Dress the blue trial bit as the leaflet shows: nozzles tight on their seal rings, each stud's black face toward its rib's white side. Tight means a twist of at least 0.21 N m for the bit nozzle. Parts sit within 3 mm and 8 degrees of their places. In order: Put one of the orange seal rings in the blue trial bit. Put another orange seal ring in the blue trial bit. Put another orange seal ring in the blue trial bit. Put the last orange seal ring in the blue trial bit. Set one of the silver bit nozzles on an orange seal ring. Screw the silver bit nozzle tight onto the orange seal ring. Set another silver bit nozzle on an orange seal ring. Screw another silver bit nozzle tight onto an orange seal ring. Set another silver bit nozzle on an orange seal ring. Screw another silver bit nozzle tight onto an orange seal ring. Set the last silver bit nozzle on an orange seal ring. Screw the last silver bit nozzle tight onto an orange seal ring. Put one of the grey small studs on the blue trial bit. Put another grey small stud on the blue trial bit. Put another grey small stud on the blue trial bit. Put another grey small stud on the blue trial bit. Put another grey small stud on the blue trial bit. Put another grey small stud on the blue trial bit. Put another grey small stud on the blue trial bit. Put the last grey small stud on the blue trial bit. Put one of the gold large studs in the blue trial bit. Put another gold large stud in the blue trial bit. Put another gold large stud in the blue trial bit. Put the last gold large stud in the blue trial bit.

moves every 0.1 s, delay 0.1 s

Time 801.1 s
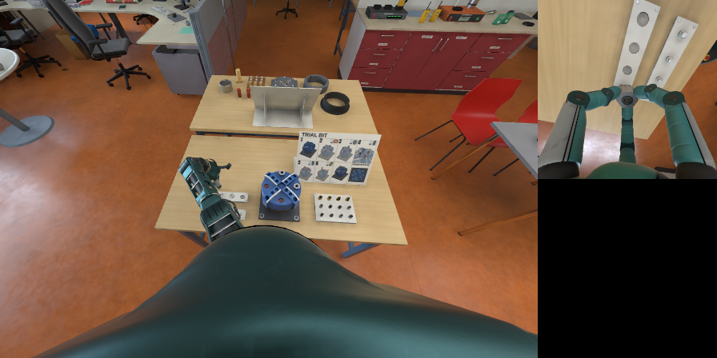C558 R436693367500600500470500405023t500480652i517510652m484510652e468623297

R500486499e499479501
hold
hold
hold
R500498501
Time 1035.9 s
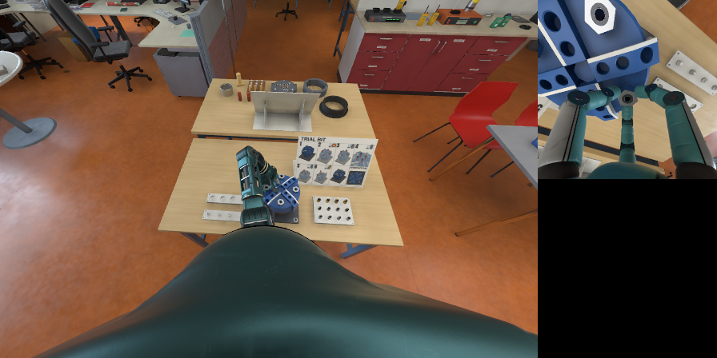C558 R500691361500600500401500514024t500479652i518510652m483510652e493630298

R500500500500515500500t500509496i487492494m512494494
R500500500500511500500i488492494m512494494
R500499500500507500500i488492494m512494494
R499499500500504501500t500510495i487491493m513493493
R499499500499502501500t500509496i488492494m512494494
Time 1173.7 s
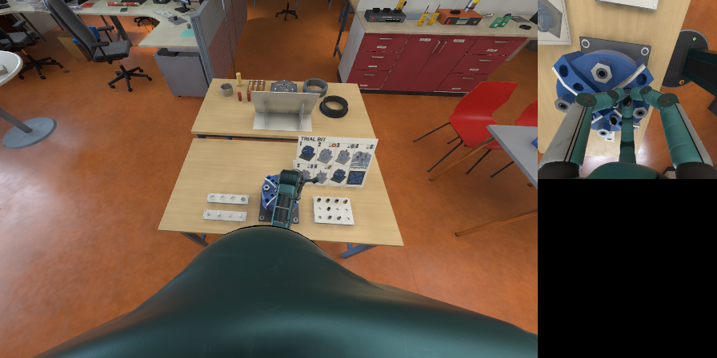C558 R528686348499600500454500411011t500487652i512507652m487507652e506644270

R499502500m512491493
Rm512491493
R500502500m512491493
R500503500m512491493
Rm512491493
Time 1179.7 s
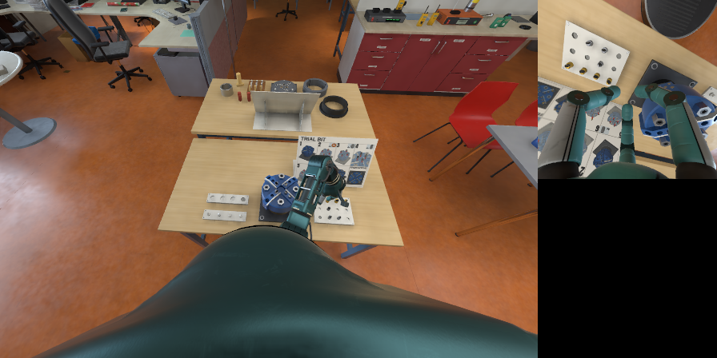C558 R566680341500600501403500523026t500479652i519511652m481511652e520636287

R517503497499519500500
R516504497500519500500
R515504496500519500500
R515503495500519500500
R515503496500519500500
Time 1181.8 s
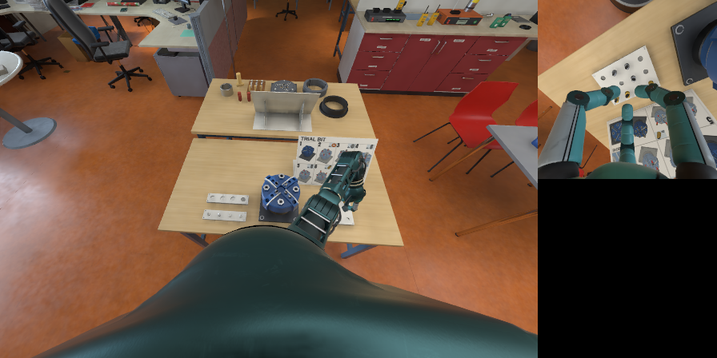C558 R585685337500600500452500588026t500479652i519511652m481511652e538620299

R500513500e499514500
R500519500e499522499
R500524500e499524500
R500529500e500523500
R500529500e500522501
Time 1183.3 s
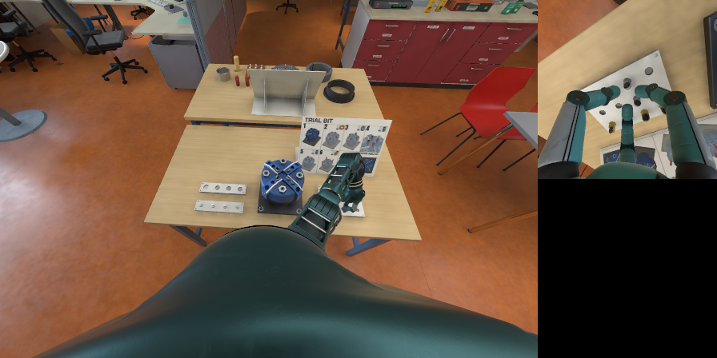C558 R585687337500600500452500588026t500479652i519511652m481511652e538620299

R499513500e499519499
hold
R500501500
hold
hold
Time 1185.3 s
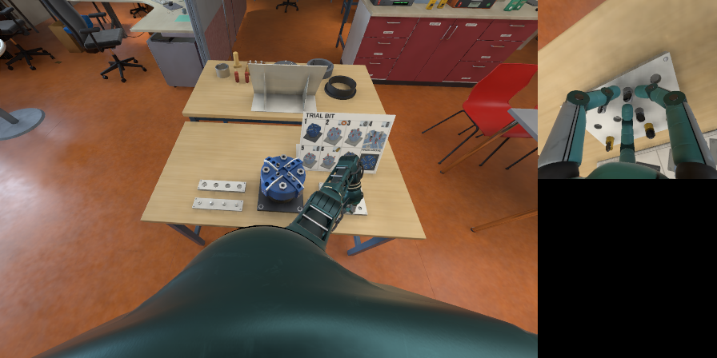C558 R586692337500600500452500588026t500479652i519511652m481511652e540617301

R500504500
R500503500
hold
hold
R500500500
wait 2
Rt500502500i498499500m502499500
Rt500504500i496498500m504498500
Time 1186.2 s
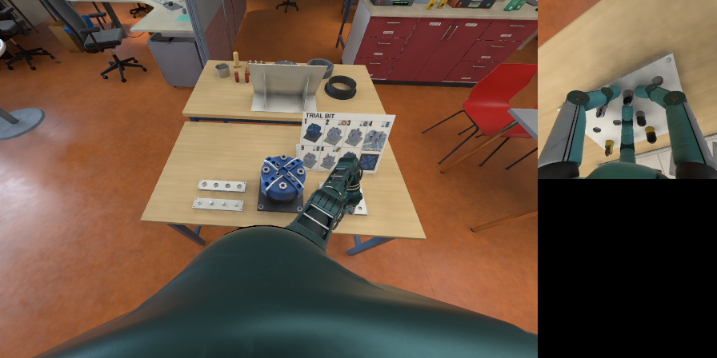C558 R586693337500600500452500588025t500480652i518511652m482511652e540616302

Rm504498500
Rt500504500i496498500m504498500
Rt500504500i496498500m504497500
Rt500504500i496498500m504497500
Rt500504500i498499500m505497500
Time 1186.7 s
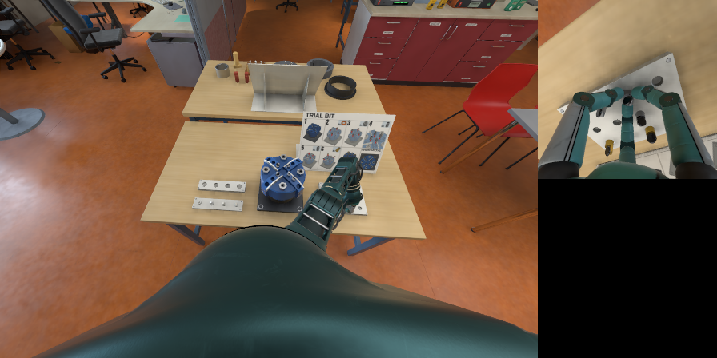C558 R586693337500600500452500588013t500486652i514508653m487507653e540616302

Rt500502499i496498498m504498498
Rt500505497i491495495m508495495
Rt500509495i486492492m513493492
Rt500510495i486492492m513492492
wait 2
R500498500
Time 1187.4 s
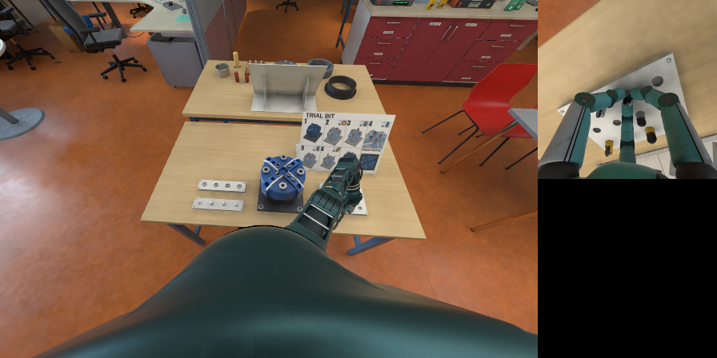C558 R586693337500600500452500588011t500487652i513507652m488507652e540616302

R500494500e499495500
R500487500e500488500
R500480500e499482499
R500474500e499481498
R500473500e498481498
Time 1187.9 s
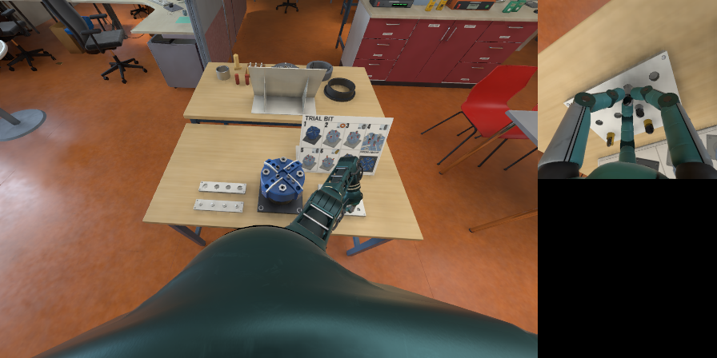C558 R586692337500600500452500588011t500487652i513507652m489507652e540617301

R500476500e499481499
R500480499e499481499
R500482500e500480500
R500482500e500480500
R500481500e500480500
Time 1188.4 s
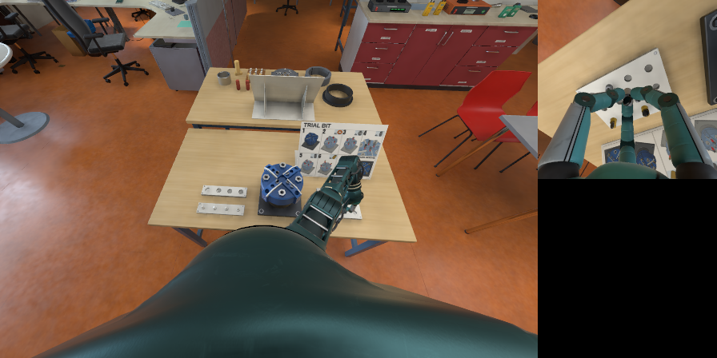C558 R586692337500600500452500588011t500487652i513507652m489507652e540617301

R500479500e499480500
R500480500e499480500
R500480500e499481500
R500482500e499481500
R500482500e499481500
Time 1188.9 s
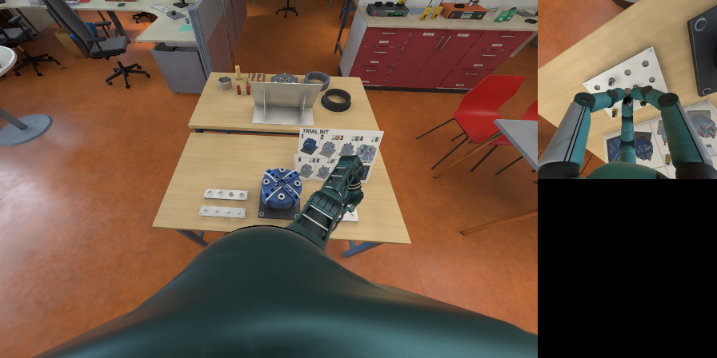C558 R586691337500600500452500588011t500487652i513507652m489507652e540617301

R499482500e499481500
R500480500e499480500
R500481500e500480500
R500484500e500479501
R500490500e501481501
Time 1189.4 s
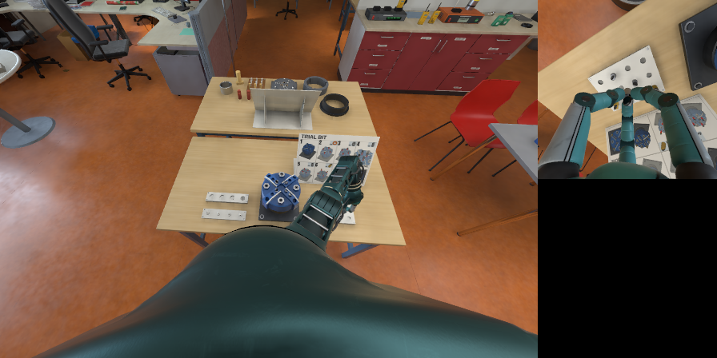C558 R586692337500600500452500588011t500487652i513507652m489507652e540617301

hold
R500499500
hold
hold
hold
R498500504502504499500i488491492
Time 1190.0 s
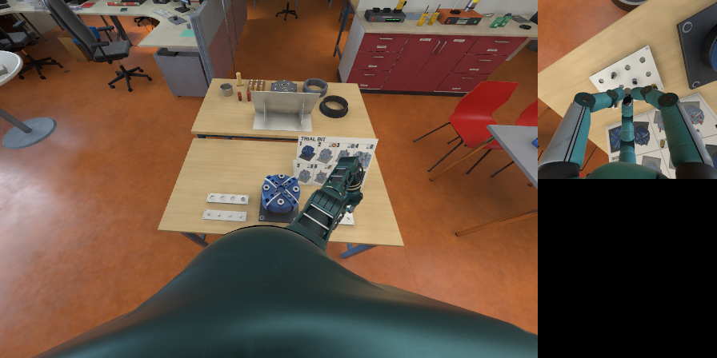C558 R586693337500600500452500588011t500487652i513507652m489507652e540616301

R496500508505508498500i488491492
R495500512507513497500i488491492
R495499515508515497500i488491493
R493499517509517497500i488491493
R492499517509517497500i488491493
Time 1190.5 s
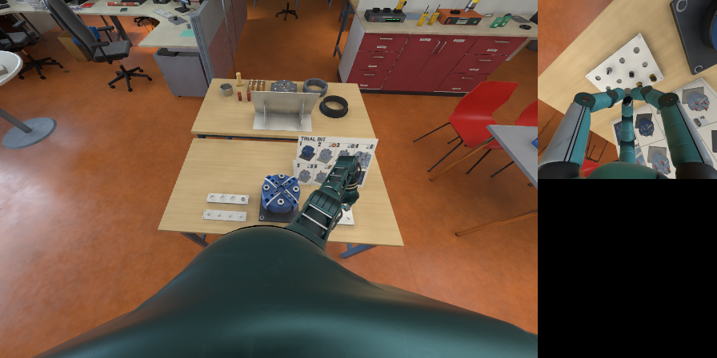C558 R584693343505599510469492595011t500487652i512507652m488507652e539617302

R492499517509517497500i488491493m512493493
R492498517509517498500i488491493
R491497517508518499500i488491493
R490496516508518499500i488491493
R490494516508518498500i488491493
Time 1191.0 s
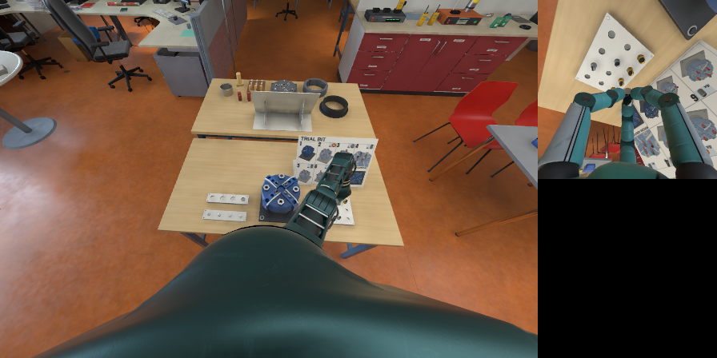C558 R580692352514597522499478598011t500487652i512507652m488507652e536618303

R490495515508517499500i488491493
R490493516507518500500i488491493
R489494515507518500500i488491493
R488493515507518500500i488491493
R488493514507518501500i488491493
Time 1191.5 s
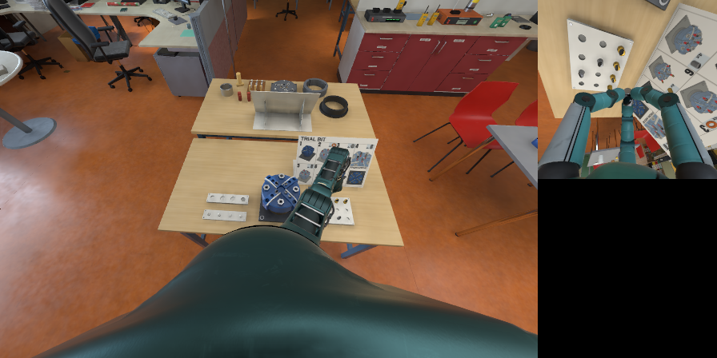C558 R576690359523593527526467591011t500487652i512507652m488507652e534619304

R488493513507518501500i488491493
R487494512506518501500i488491493
R487493511506518502500i488491493
R488490511506518503500i488491493
R487489510505518503500i488491493
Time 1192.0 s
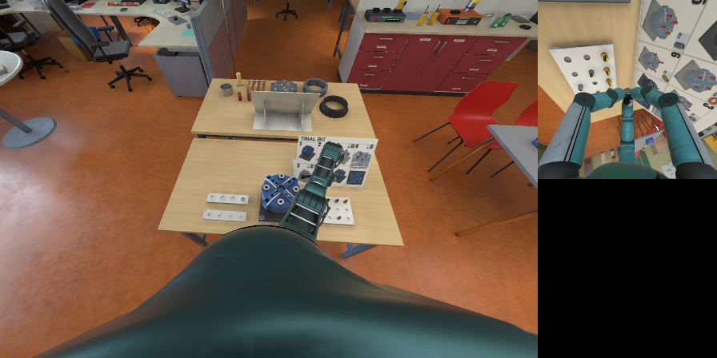C558 R569686366532590529556458571011t500487652i512507652m488507652e530620304

R486489511505518503500i488491493
R486490511505519504500i488491493
R486491510505518505500i488491493
R485491508504518505500i488491493
R483490507504518506500i488491493
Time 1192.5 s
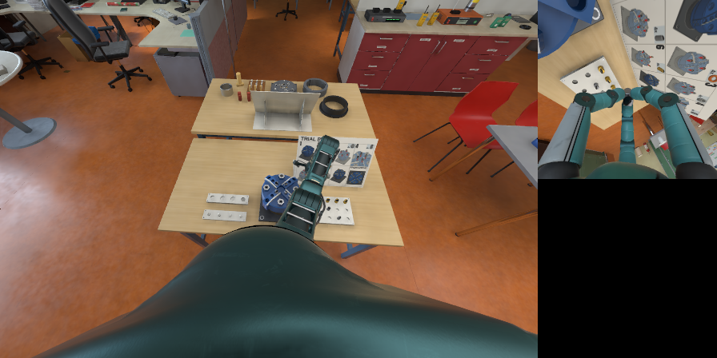C558 R562681372534590526578457545011t500487652i512507652m488507652e527620305

R483490506503518506500i488491493
R483490505503518507500i488491493
R481490503502518507500i488491493
R481491502502518508500i488491493
R481494501501517509500i489491493
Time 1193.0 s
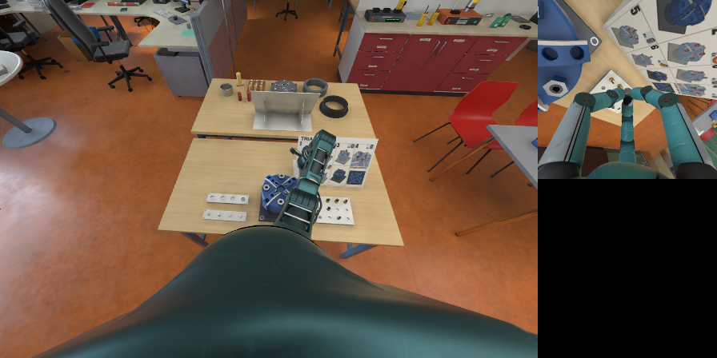C558 R552676374531593519593466515011t500487652i512507652m488507652e525621305

R481496501501517509500i489491493
R480496500500517509500i489490493
R480497498499517510500i489490493
R480499497499516510500i489490493
R480503495498516510500i489490493
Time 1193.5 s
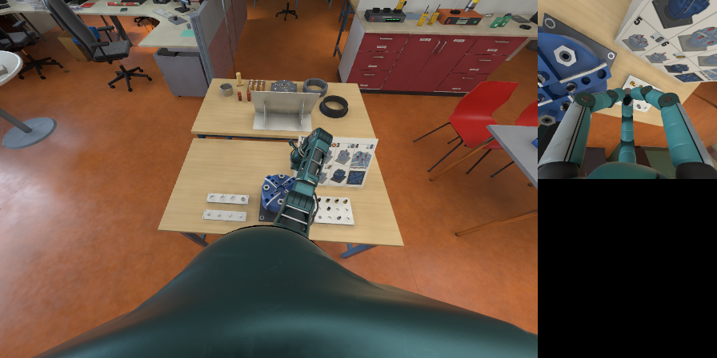C558 R543674374522597512597480489011t500487652i512507652m488507652e523622304

R479506494497516511500i489490493
R479507492497515511500i489490493
R480508492497514510500i489490493
R482510491497511508500i489490493
R488512494497508506500i489490493
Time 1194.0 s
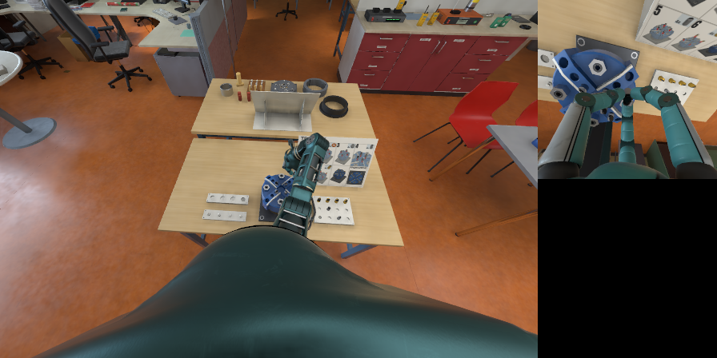C558 R531677370504600502592497461011t500487652i512507652m488507652e521627300

R494515497498505503500i489490493
R499514499i489490493
R500511500i489490493
R500507500i489490493
R500505499i489490493
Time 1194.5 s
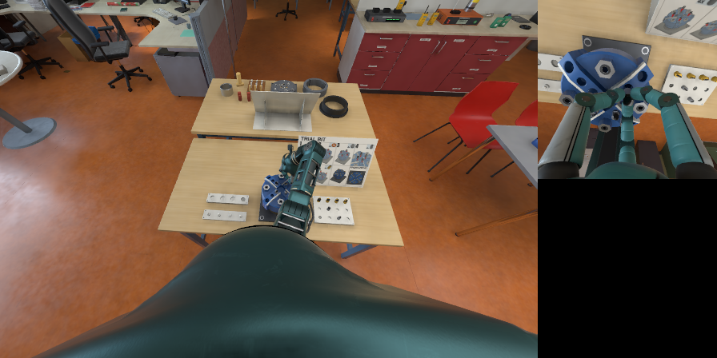C558 R528684369500600500590500455011t500487652i512507652m488507652e521627299

R500503499i489490493
Ri489490493
Ri489490493
Ri489490493
Ri489490493
Ri489490493
Ri489490493
Ri489490493
Ri489490493
Ri489490493
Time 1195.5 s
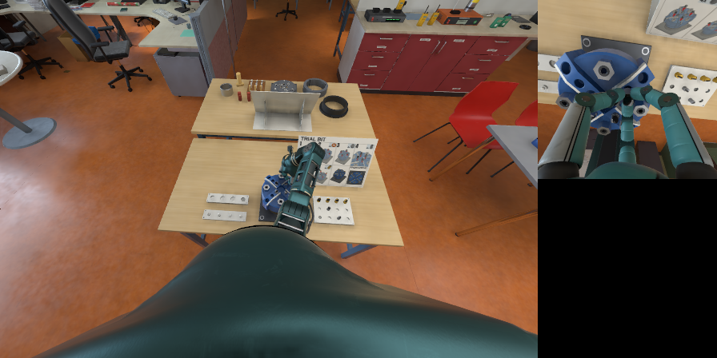C558 R529685369500600500590500456011t500487652i512507652m488507652e521628299

Ri489490493
R501501500i489490493
Ri489490493
R500502500i489490493
Ri489490493
R499502500i489490493
Ri489490493
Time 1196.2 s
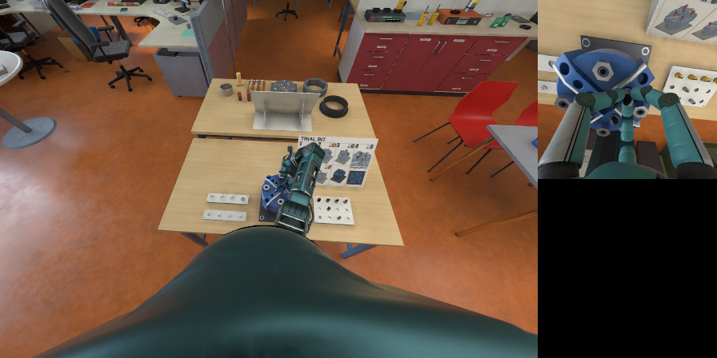C558 R529686369500600500590500456011t500487652i512507652m488507652e521628299

R500502499i489490493
R500502500i489490493
Ri489490493
R500501500i489490493
Ri489490493
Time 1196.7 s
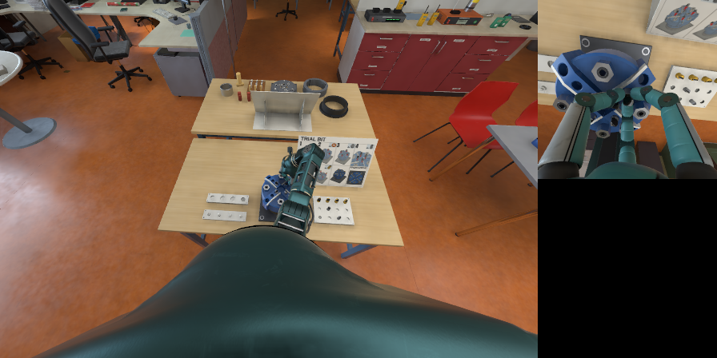C558 R529687369500600500590500456011t500487652i512507652m488507652e521628299

R500501499i489490493
R500501499i489490493
R500502499i489490493
Rt501510495i489490493
Rt501510495i489490493
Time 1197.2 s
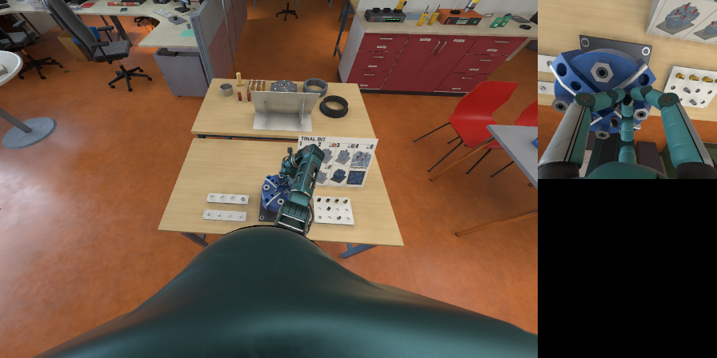C558 R529688368500600500590500456011t500487652i513507652m489507652e521628299

Ri489490493
Ri489490493
Ri489490493
Ri489490493
Ri489490493
Ri489490493
Ri489490493
R500500500i489490493
Rt501510495i489490493
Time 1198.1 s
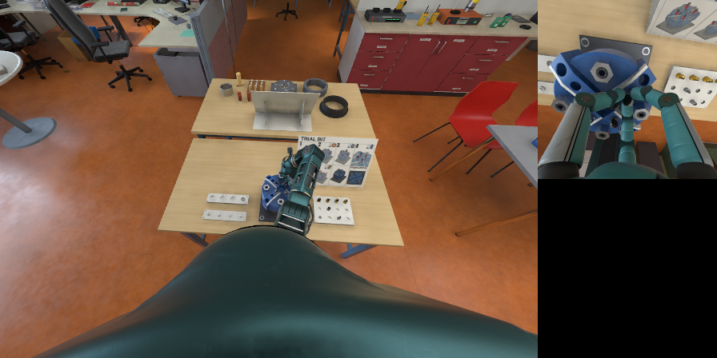C558 R529688368500600500590500456011t500487652i513507652m489507652e521628299

R501500500t501510495i489490493m511493493
R502500500t501510495i489490493
R501500500t501510495i489490493
R500500501t501510495i489489493
R499501500t501510495i489489493
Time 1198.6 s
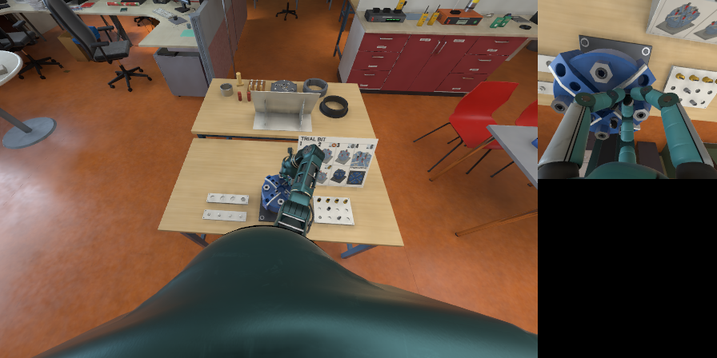C558 R529688368500600500590500456011t500487652i513507652m489507652e521628299

R499500499t501510495i489489493
Rt501510495i489489493
R500499499t501510495i489489493
R500500500t501510495i489489493
Rt501510495i489489493
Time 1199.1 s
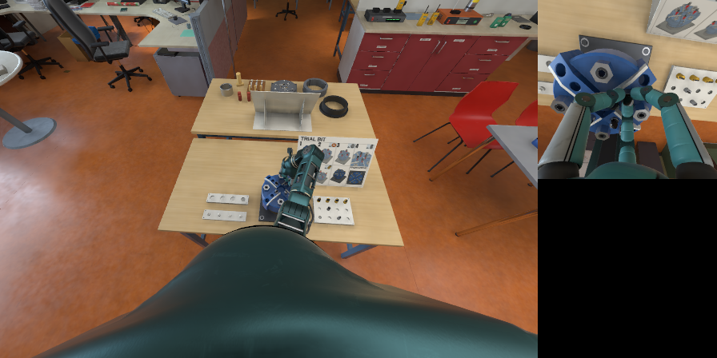C558 R529688368500600500590500456011t500487652i513507652m489507652e521628299

Rt501510495i489489493
R500500500t501510495i489489493
Rt501510495i489489493
Rt501510495i489489493
R500500500t501508496i490491494m509495495
Rt500503498i496496498m504498498
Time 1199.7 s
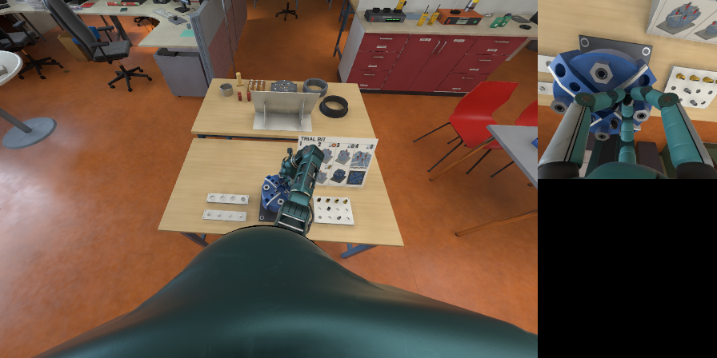C558 R529688368500600500590500456011t500487652i513507652m488507652e521628299

Rt500499500i501500500m499500500
Rt500499500
Rt500499500i501501500m499501500
Rt500498500i502501500m499501500
hold
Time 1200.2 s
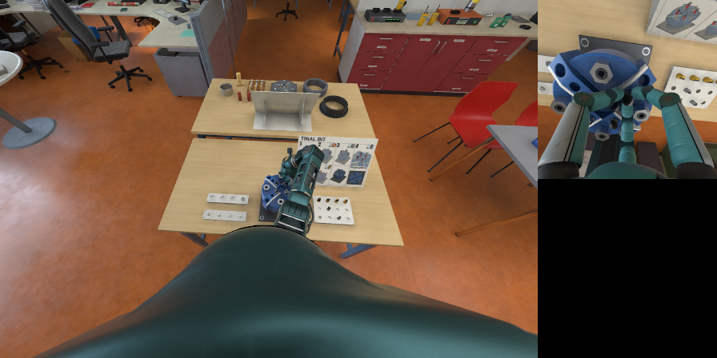C558 R529688369500600500590500456015t500485652i514508652m487508652e521628299

Rm498501500
hold
hold
R500498499
R500496499
R500493499t500499500
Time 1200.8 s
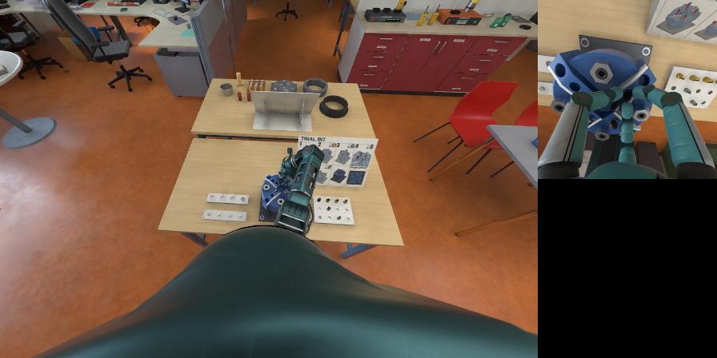C558 R529688368500600500590500456018t500483652i516509653m485509652e521628299

R499490499
R499488499
R499489500t500499501m499500500
R500491500
R500492500
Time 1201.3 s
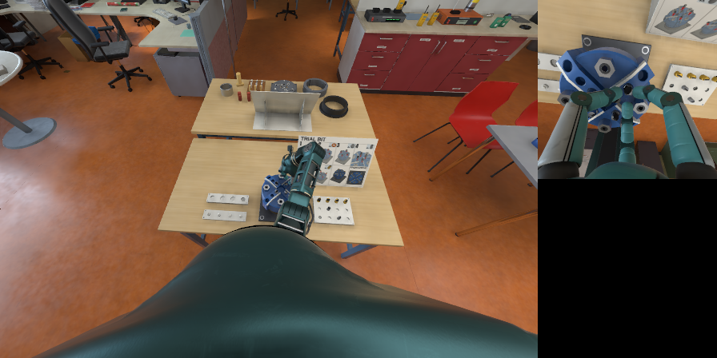C558 R528683368500600500590500456020t500482652i516509653m484509652e521628299

R501495500
R500497501
hold
hold
hold
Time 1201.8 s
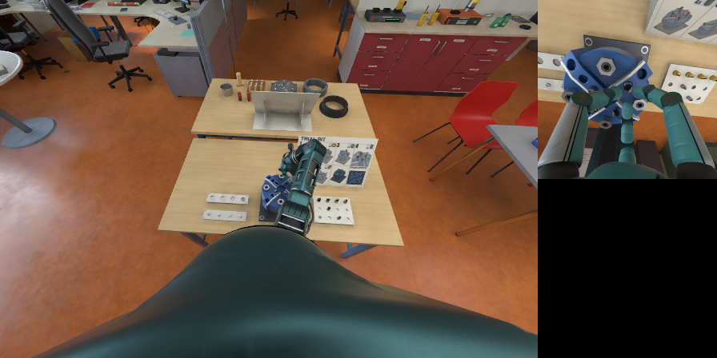C558 R528681368500600500590500456020t500482653i516509653m484509652e521628299

R510494497500501500500t500497500i503502500m498501500
R521490493500502500500
R534492488500504500500m498501500
R542498485500505500500
R548500484500505500500
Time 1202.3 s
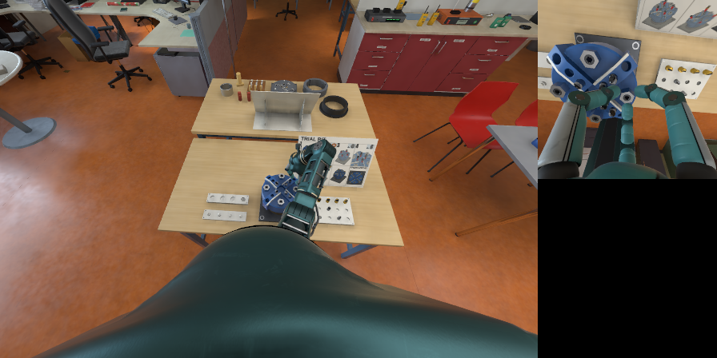C558 R541678364500600500587500451026t500479653i519511653m482510652e526627297

R548499485500505500500
R548498486500506500500
R548497486499506500500
R547497486499506500500
R546497486500505500500
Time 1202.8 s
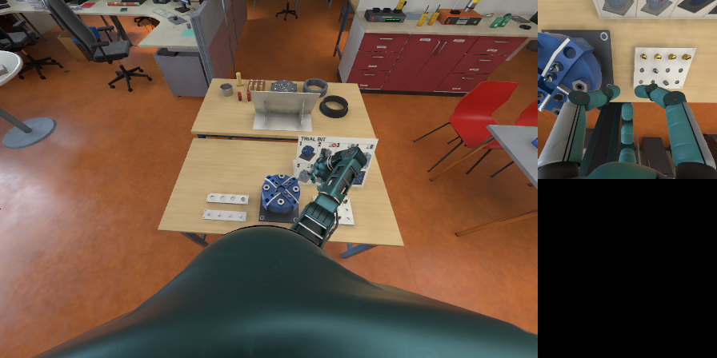C558 R563677357500600500583500444026t500479653i519511653m482510652e536624295

R542496487500505499500
R536495488500504499500
R528497491500504499500
R522499493500503500500
R517499495
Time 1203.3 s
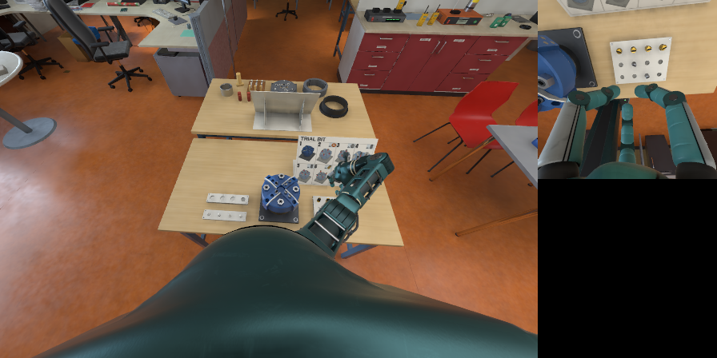C558 R581676351500600500578500437026t500479653i519511653m482510652e547617294

R513499496500501500500
R508499497
R504500498500501499500
hold
R500500500
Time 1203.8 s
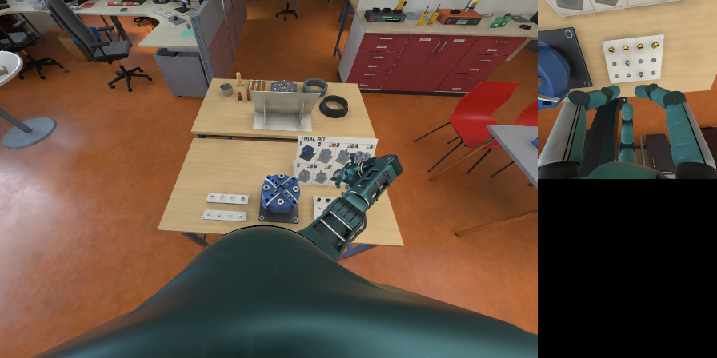C558 R586676350500600500577500436026t500479653i519511653m482510652e551614294

hold
hold
R500501500
R500505500e501503500
R500511500e501510500
R500517500e501517500
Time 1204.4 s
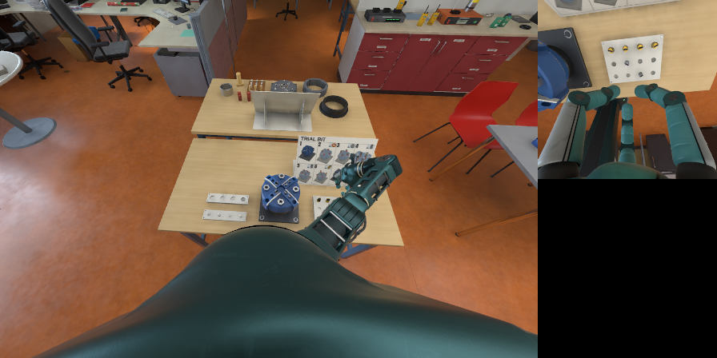C558 R586676350500600500577500436026t500479653i519511653m482510652e551615294

R500522500e500521500
R500526500e501521500
R500526500e501521500
R500523500e501521500
R500521500e500521500
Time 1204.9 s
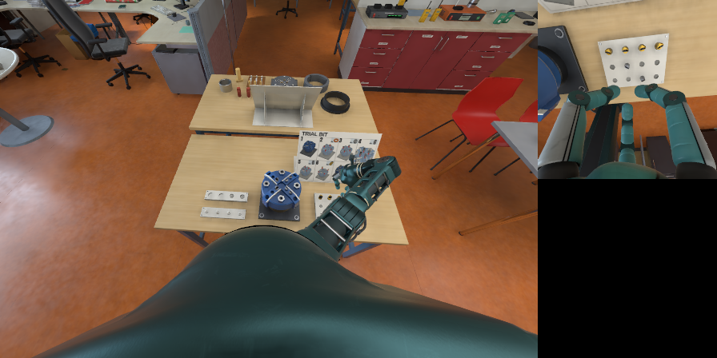C558 R586678350500600500577500436026t500479653i519511653m482510652e551615294

R499520500e500521500
R499519500e500521500
R500520500e500520500
R500521500e501520500
R500520500e501520500
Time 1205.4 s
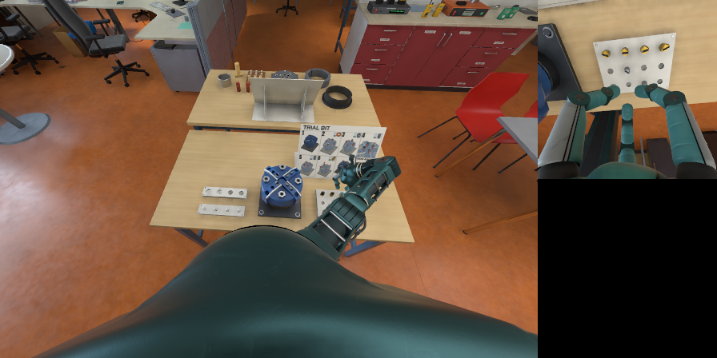C558 R586678350500600500577500436026t500479653i519511653m482510652e551614294

R500518500e500520500
R500520500e500520500
R500520500e500520500
R500520500e500520500
R500519500e500520500
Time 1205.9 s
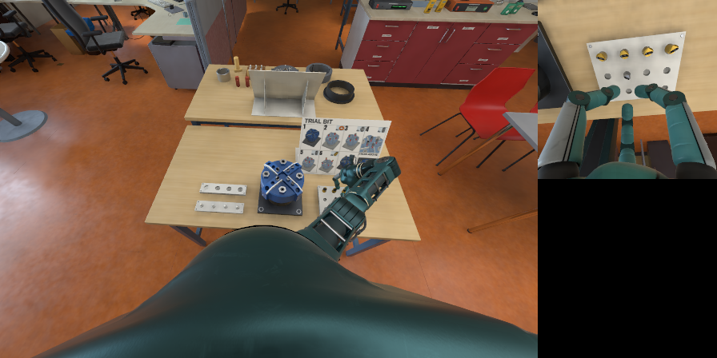C558 R586678350500600500577500436026t500479653i519511653m482510652e551615294

R500520500e500520500
R500520500e500521500
R500520500e500521500
R500519500e500521500
R499517500e500521500
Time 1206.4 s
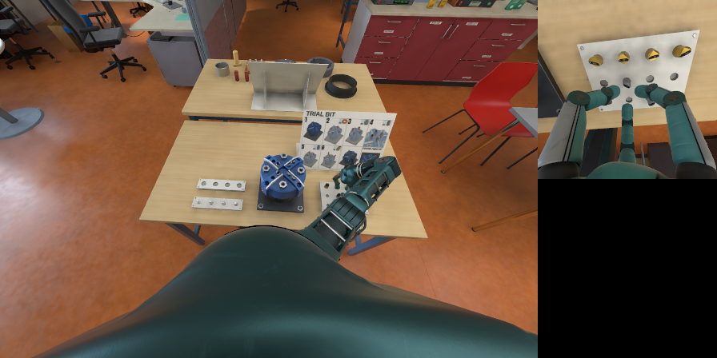C558 R586678350500600500577500436026t500479653i519511653m482510652e551615294

R499512500e500519500
hold
hold
hold
hold
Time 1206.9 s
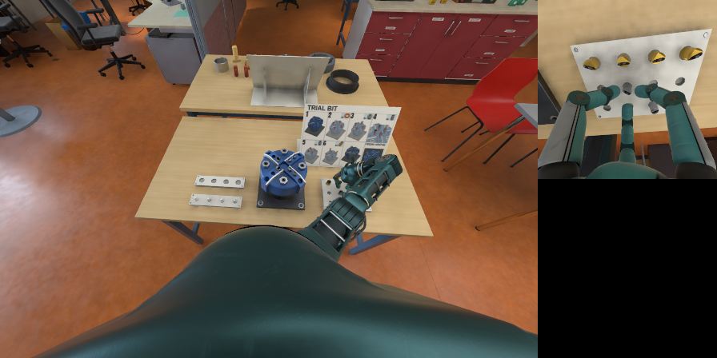C558 R586676350500600500577500436026t500479653i519511653m482510652e551614294

hold
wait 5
R500504499
R499508499
R499512499
R499513500
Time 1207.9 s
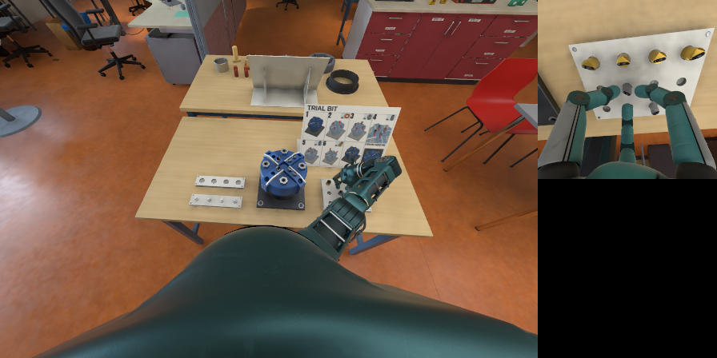C558 R586678349500600500577500436026t500479653i519511653m482510652e551614294

R499512500
R499509501
R499506500
R500504500
R500504499
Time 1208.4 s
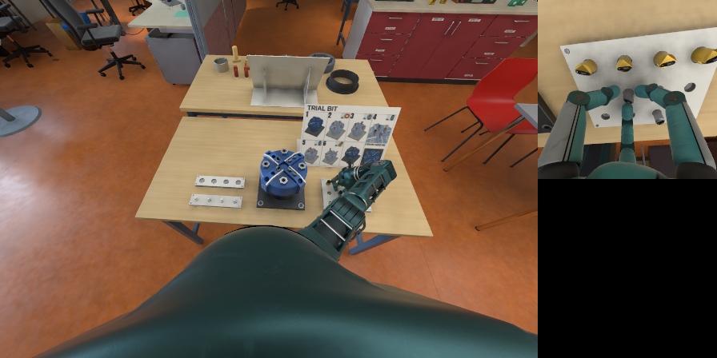C558 R586683350500600500577500436026t500479653i519511653m482510652e551614294

R501502500
hold
hold
hold
Rt500505500i496497500m504498500
hold
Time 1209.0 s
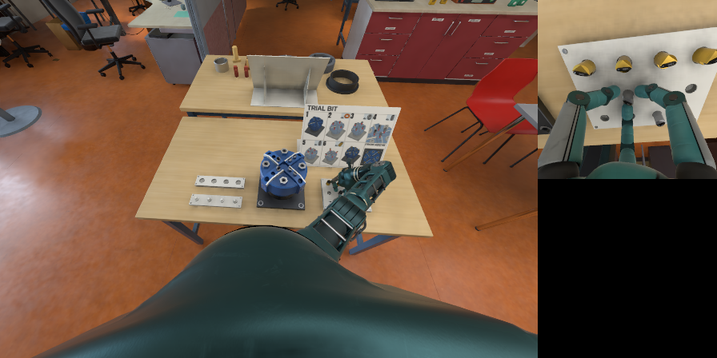C558 R586683350500600500577500436024t500480653i518510653m482510652e552613295

Rt500506500i495497500m504497500
Rt500506500i495497500m505497500
Rt500506500i495497500
Rt500506500i499500500m500500499
Rt500503498i495497498m504497498
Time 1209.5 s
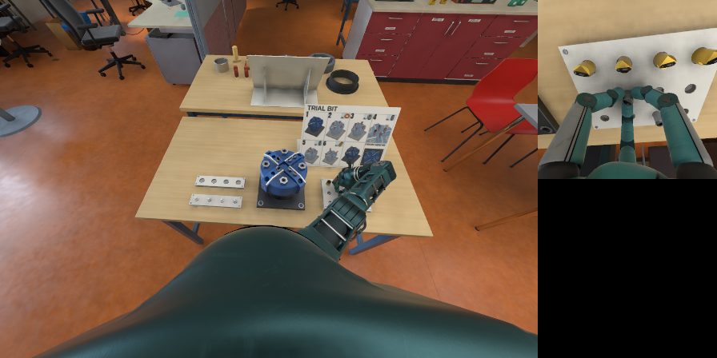C558 R586683350500600500577500436013t500487654i513508654m486508653e552613295

R500501499t500507495i490494494m510494494
R500497499t500510494i485491491m515491492e500495500
R499490500i485492491m515492492e500489500
R499482500t500510495e501481501
R499477500e501477501
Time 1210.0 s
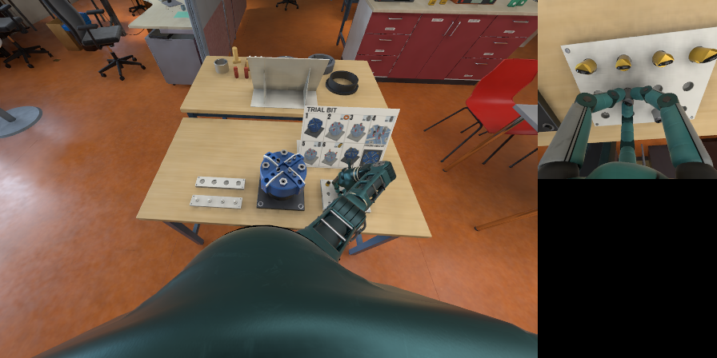C558 R586684349500600500577500436011t500488652i512507652m488507652e551614294

R500473500e500476500
R500469500e500478499
R500472500e500478499
R500475500e500477500
R500478500e501476501
